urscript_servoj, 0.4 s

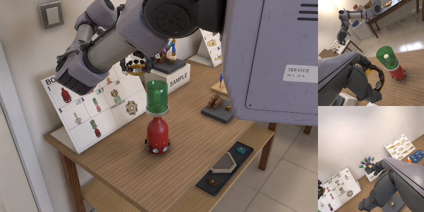R joints 27 -12 96 43 -83 20, 584 10 358, -21 84 -50, 97 24 1, 85, tips 15 -3 124, 25 97 125, 5 97 125, -15 97 122, -38 96 106. L joints 22 47 75 -99 102 92, 453 399 300, 1 1 -100, -10 100 0, 73, tips 15 -4 124, 25 -91 126, 5 -92 125, -12 -42 57, -28 -39 52. Torso joints 548. Base. Camera -459 170 742, 83 14 -54, 16 -99 -1
servoj([0.4743, -0.2131, 1.6676, 0.7579, -1.4496, 0.3568]) # right
rq_move(28) # right
set_thumb([0.015, -0.003, 0.124]) # right
set_index([0.025, 0.097, 0.125]) # right
set_middle([0.005, 0.097, 0.125]) # right
set_ring([-0.015, 0.097, 0.122]) # right
set_little([-0.038, 0.096, 0.106]) # right
servoj([0.3783, 0.8140, 1.3038, -1.7295, 1.7739, 1.5990]) # left
rq_move(62) # left
set_thumb([0.015, -0.004, 0.124]) # left
set_index([0.025, -0.091, 0.126]) # left
set_middle([0.005, -0.092, 0.125]) # left
set_ring([-0.012, -0.042, 0.057]) # left
set_little([-0.028, -0.039, 0.052]) # left
set_torso([0.548])
set_base([0.000, 0.000, 0.0000])

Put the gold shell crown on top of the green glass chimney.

servoj([0.4742, -0.2124, 1.6682, 0.7588, -1.4501, 0.3571]) # right
set_index([0.025, 0.098, 0.125]) # right
set_little([-0.039, 0.096, 0.107]) # right
servoj([0.3169, 0.7742, 1.5999, -1.6681, 1.9332, 1.6546]) # left
rq_move(101) # left
set_thumb([0.015, -0.013, 0.125]) # left
set_index([0.025, -0.088, 0.126]) # left
set_middle([0.005, -0.087, 0.125]) # left
set_ring([-0.012, -0.042, 0.058]) # left
set_little([-0.027, -0.039, 0.052]) # left
set_base([0.000, 0.000, 0.0002])
